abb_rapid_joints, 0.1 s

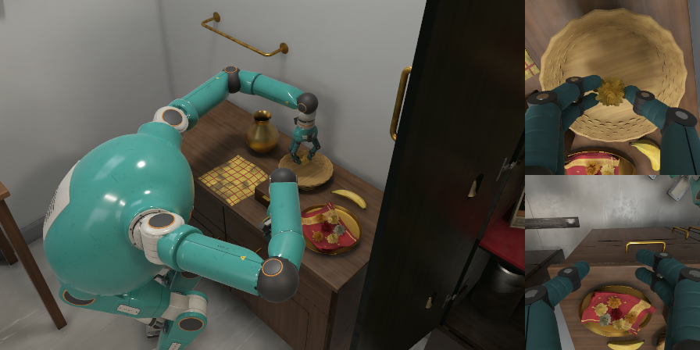R joints 127 73 -73 128 103 -90 -45, 423 -139 137, 0 0 -100, -63 78 0, 52, tips 0 -35 145, 12 34 146, -12 34 147. L joints 106 79 -64 96 -88 90 54, 572 297 73, 0 0 -100, 98 20 0, 25, tips 0 21 145, 12 -20 146, -12 -22 147. Torso joints 220. Base. Camera 270 -1040 1213, 8 74 -67, 99 -12 -1
T_ROB_R: MoveAbsJ [127.1,72.6,-73.3,128.0,103.0,-89.7,-44.5], vmax, fine, tool0;
T_ROB_R: g_MoveTo 51.8;
T_ROB_R: Set_thumb [0.0,-35.0,145.3];
T_ROB_R: Set_index [11.5,33.8,146.4];
T_ROB_R: Set_middle [-11.5,34.0,146.8];
T_ROB_L: MoveAbsJ [106.2,79.0,-64.1,96.2,-88.3,89.9,54.2], vmax, fine, tool0;
T_ROB_L: g_MoveTo 25.4;
T_ROB_L: Set_thumb [0.0,21.4,145.5];
T_ROB_L: Set_index [11.5,-20.1,146.2];
T_ROB_L: Set_middle [-11.5,-22.3,146.5];
Set_torso [219.6];
Set_base [0.0,0.0,0.0];

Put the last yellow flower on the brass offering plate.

T_ROB_R: g_MoveTo 52.0;
T_ROB_R: Set_thumb [0.0,-35.1,145.3];
T_ROB_R: Set_index [11.5,34.1,146.4];
T_ROB_R: Set_middle [-11.5,34.9,146.1];
T_ROB_L: MoveAbsJ [108.8,75.9,-63.3,97.6,-87.7,92.7,59.6], vmax, fine, tool0;
T_ROB_L: g_MoveTo 10.6;
T_ROB_L: Set_thumb [0.0,16.7,143.9];
T_ROB_L: Set_index [11.5,-17.5,145.3];
T_ROB_L: Set_middle [-11.5,-19.2,145.6];
Set_base [-0.1,0.1,0.0];
